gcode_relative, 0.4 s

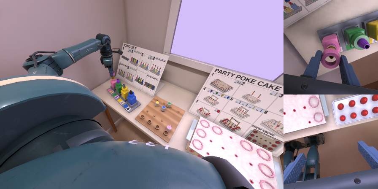R 300 -361 293, 0 0 -100, 0 -100 0, 110. L 414 570 156, 0 0 -100, -65 -76 0, 38. Base. Head 38 46. Camera 93 50 533, 55 43 -72, 62 -79 0

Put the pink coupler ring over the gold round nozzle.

T2 G91 G1 X-0.7 Y1.0 Z-7.2 A-0.2 B0.0 C0.2 S33.2
